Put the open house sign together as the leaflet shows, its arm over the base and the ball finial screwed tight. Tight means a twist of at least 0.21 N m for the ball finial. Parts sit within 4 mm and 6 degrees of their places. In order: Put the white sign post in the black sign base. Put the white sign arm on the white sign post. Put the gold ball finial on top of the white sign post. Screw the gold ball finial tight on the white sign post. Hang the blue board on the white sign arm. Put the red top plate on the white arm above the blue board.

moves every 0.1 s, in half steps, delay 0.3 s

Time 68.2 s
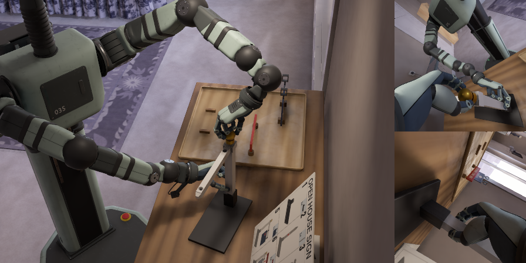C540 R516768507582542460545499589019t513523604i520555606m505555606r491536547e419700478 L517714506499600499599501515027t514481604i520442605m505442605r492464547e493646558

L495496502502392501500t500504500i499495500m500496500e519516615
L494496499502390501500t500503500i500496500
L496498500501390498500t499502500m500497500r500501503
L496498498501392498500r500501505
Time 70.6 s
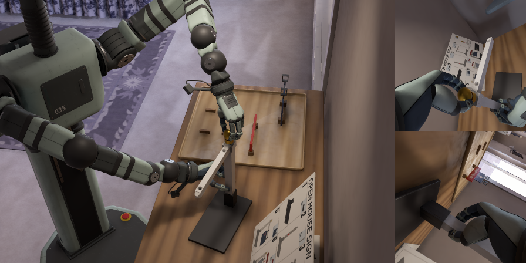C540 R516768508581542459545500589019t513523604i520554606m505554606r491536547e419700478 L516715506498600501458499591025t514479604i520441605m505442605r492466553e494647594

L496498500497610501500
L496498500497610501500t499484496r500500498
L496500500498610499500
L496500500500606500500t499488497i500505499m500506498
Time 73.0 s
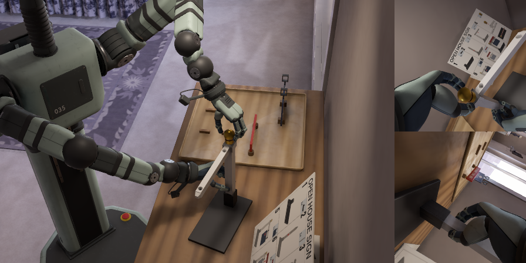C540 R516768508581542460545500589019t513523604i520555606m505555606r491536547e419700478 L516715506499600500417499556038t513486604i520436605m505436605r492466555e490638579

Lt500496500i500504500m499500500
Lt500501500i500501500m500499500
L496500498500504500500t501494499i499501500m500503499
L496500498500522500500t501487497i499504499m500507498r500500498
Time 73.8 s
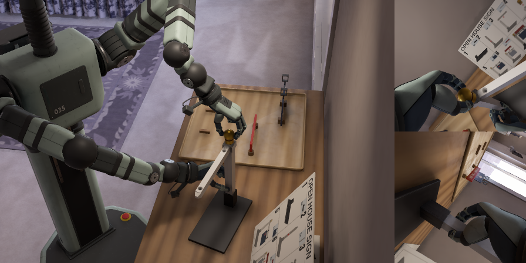C540 R516768508581542460545499589019t513523604i520555606m506554605r491536547e419700478 L517715506499600500403499526027t513480604i520441605m505441605r492466555e488635570

L498498499497608501500t500485496i499508498m500508497r500500498
L496498498498610499500t500484495m500509497r500500498
L497500496498610499500r500500498
L496500498498610499500r500500498
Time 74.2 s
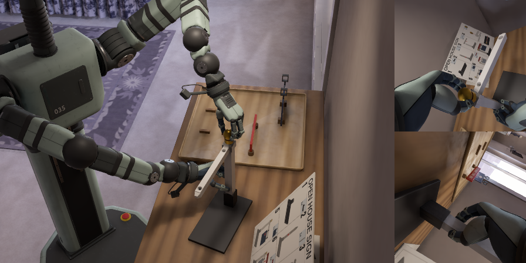C540 R516768508581541459545500589019t513523604i520554606m506554605r491536547e419700478 L516715507499600500440499580026t513479604i520441605m505442605r492466552e494645591

L496500498498610499500r500499498
L496498498498610499500
L496500500500610500500
L496500500500610500500t499484496r500499499
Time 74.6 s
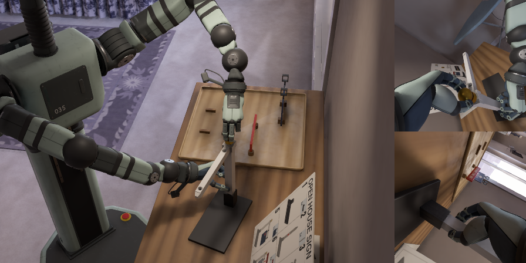C540 R516768508581542459545500589019t513523604i520554606m506554605r491536547e419700478 L517714506499600500507500600025t513479604i520442605m505442605r492466550e496650592

L496498500499606502500t499488497i499505499m500506498
L496498500499586502500t500496499i500502499m500502499
L495498502500560500500t501500500i500499500m500499500r500501501
L495498502501512498500t500501500
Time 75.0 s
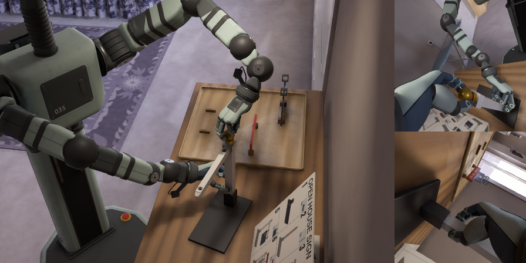C540 R516768508581542460545499589019t513523604i520554606m506554605r491536547e419700478 L517714506499600500584501555025t513479604i520442605m505442605r492465548e495646571

L496500500501464498500i500499500m500499500
L497500501500426500500t499501500i500499500m500499500
L497500501502402501500t500503500i500497500m500497500
L496498500502392501500t500504500i500495500m500496500e522524618
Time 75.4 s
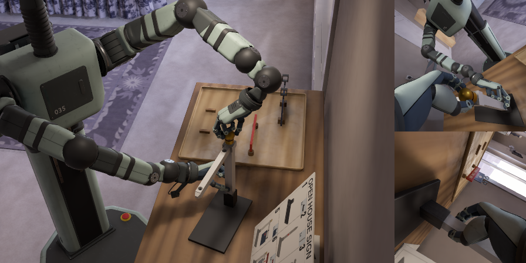C540 R516768508581542460545499589019t513523604i520554606m506554605r491536547e419700478 L517714506499600500599501516028t514481604i520441605m505441605r492465548e492645557

L496498500501392498500i500496500
L497498501501392498500i500498500m500497500r500500501
L496496498501392498500r500500504
L497496496501390498500r500501505
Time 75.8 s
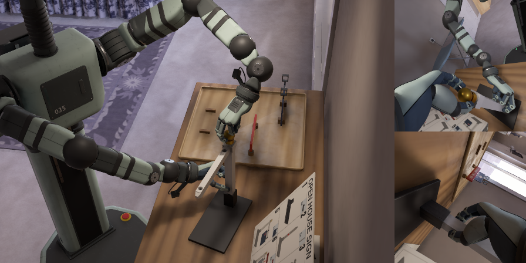C540 R516768508581542459545500589019t513523604i520554606m506554605r491536547e419700478 L517715506498600500575501566031t513483604i520439605m505439605r492466549e497647578

L497498496501390498500r500501505e494496513
L496498498500390500500r500500503
L498498499500392500500r500500502
L499498497501392498500
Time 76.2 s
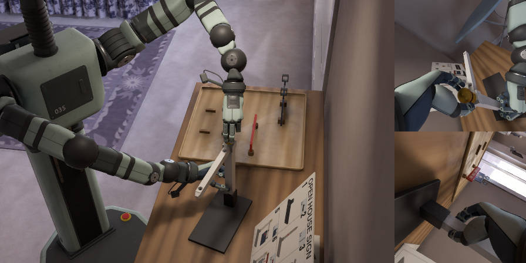C540 R516768508581542459545500589019t513523604i520554606m506554605r491536547e419700478 L517715506499600500494499600037t513485604i520436605m505436605r492466552e496651595

L497498496501394498500t500499500i499501500m500501500
L496498498501412498500t500495500i499505500m500505500
L496498498500436500500
L497498501500466500500i500504500m500505500
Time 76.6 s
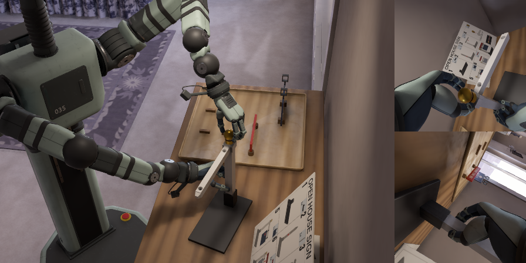C540 R516768508581542459545500589019t513523604i520554606m506554605r491536547e419700478 L517715506499600500430499572038t513486604i520436605m505435605r492466555e493642585

L497498501500492500500t500496500i500504500m500505500
L497500501500520500500t500501500i500504500m500505500e516512523
Rt502516495m499491496 L497500501500546500500i500504500m500499500
L497500501500576500500t499497499i501500500m500501499
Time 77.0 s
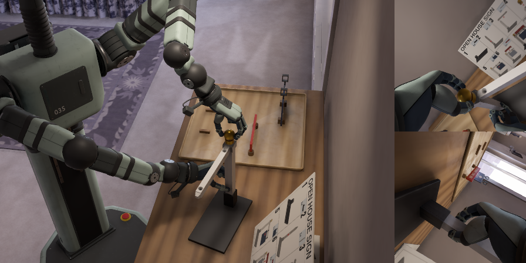C540 R516768508582542460545499589019t513523604i520554606m506555605r491536547e419700478 L517715506499600500402499521029t513482604i520440605m505440605r492467555e488635569

L496498500499598502500t500488498i500502499m500503498r500500499
L496498500497608501500t500482496i499505498m500508497r500500497
L497496501497610501500t501483496i499507498m500509497
L496496498498610499500t500484496i499508498e516546536
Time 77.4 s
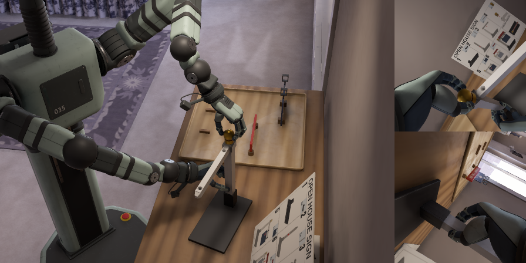C540 R516768508581542460545499589019t513523604i520555606m505555605r491536547e419700478 L517715506499600501414499551029t513483604i520443605m505441605r492467555e492639580

L497496496496610498500r500500498
L496496498497610501500r500500498
L496496498497610501500r500500498
L496496498498610499500
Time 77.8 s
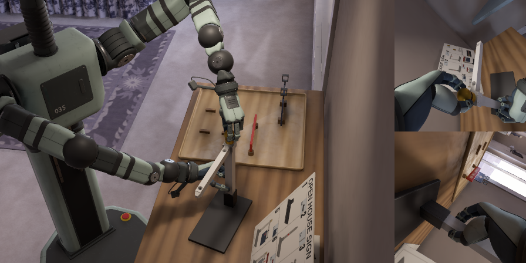C540 R516768508581542459545500589019t513523604i520554606m505554605r491536547e419700478 L517715506499600501477499597025t514480604i520443605m505442605r492466553e496650595

L496496500498610499500r500500498
L496496500497610501500
L496496500499606502500t500488497i499505499m500506498
L496496500500586500500t500496499i500502499m500502499r500500501
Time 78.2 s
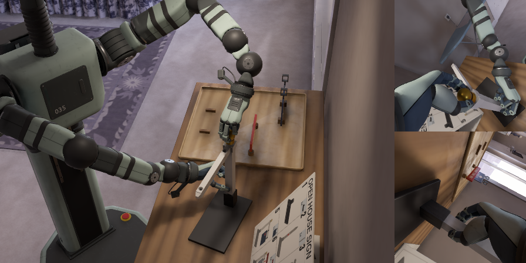C540 R516768508581542459545500589019t513523604i520554606m505554605r491536547e419700478 L517715506499600500555500583025t514480604i520443605m505442605r492466550e497649583

L494496499500558500500t500501500i500499500m500499500
L496496500500512500500
L496498500501466498500t499500500i500499500m500499500
L495498502501426498500t499500500i500499500m500499500
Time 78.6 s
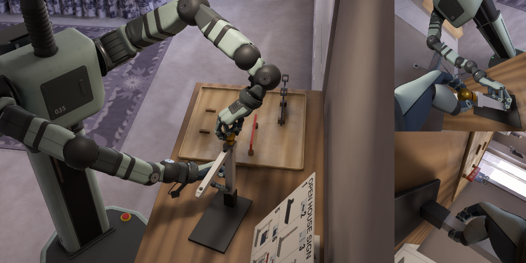C540 R516768507581542460545499589019t513523604i520554606m505555605r491536547e419700478 L517715506498600500597502524026t515480604i520442605m505442605r492466549e493646559

L495498502502402501500t499502500i500497500m500497500
L496498503502392501500t500504500i500495500m500496500e523528619
L497500501501390498500t500504500i500496500m500496500
L496498498501392498500t500502500r500500501
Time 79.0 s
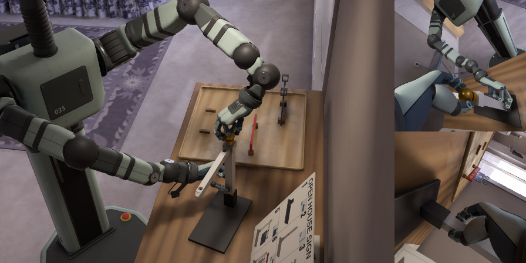C540 R516768508581542460545500589019t513523604i520554606m505554605r491536547e419700478 L517715506499600500595501532029t514482604i521441605m505441605r492466550e494645565

L496498498501392498500r500500503
L496498498501392498500t499500500m500499500r500500504
L496498498500390500500i499499500r500500504
L498498499500390500500e493476481
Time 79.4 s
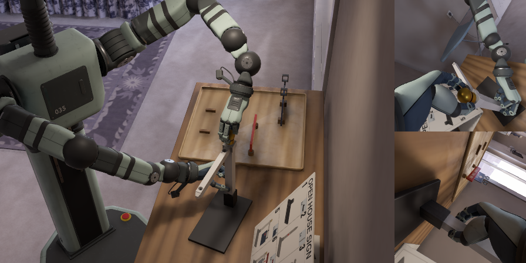C540 R516768508581542459545500589019t513523604i520554606m505554605r491536547e419700477 L517715506499600500534500594037t514486604i521436605m505436605r492466550e497651589

L498496499501390498500
L498498499503392499500
L497498496501394498500t500498500i500501500m500501500
L497498496501414498500t500495500i500504500m500505500
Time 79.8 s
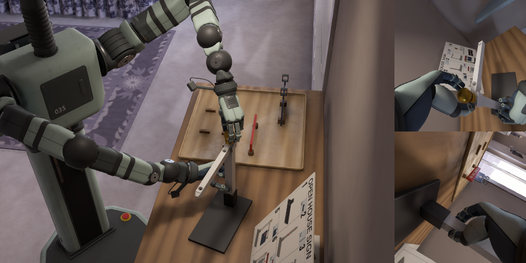C540 R516768508581542459545500589019t513523604i520554606m505554605r491536547e419700478 L517715506499600500454499589038t513486604i520436605m505436605r492467555e496650594

L498498499500438500500t500495500
L497498501500466500500t500495500i500504500m500505500
L496500503500488500500t500496500i500504500m500505500
Lt500501500i500504500m500501500
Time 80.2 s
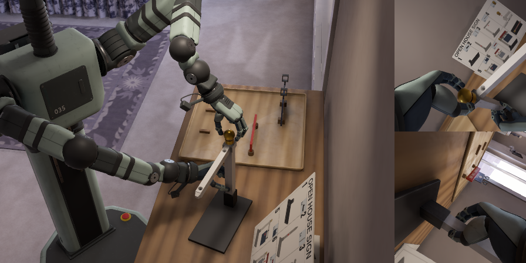C540 R516768507582542460545499590019t513523604i520555606m505555605r491536547e419700478 L517715506499600501406499535035t513485605i520437605m505437605r492466555e490638574

Li500504500
L496498498500504500500t500498499i500499500m500501499
L496498498500522500500t500490498i500501500m500504499r500500499
L497498501500546500500t501485497i500503499m500506498r500500497
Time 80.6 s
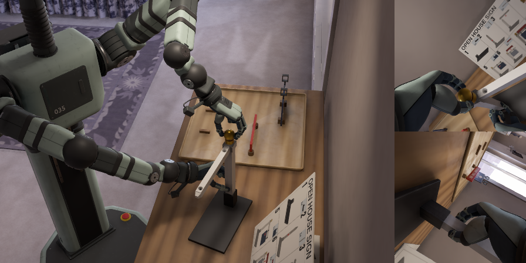C540 R516768508581542459545500589019t513523604i520555606m505555605r491536547e419700478 L517715506499600500402499520028t513482605i520441605m505441606r492466555e488636569

L496498503498576499500i499505499
L496498503498596499500t500489498m500507498
L497498501498608499500t499488498i499506499r500500498
L498498499498610499500t499487497i499507499m500508498r500500498
